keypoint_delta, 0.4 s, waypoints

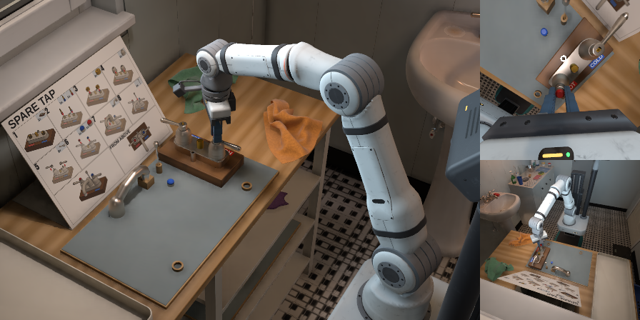R -43 1086 1284, 0 100 0, -24 0 97, 17. Base. Camera 1215, 1 67 74, 100 -1 0

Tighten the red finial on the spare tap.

R501499500472500511527501486
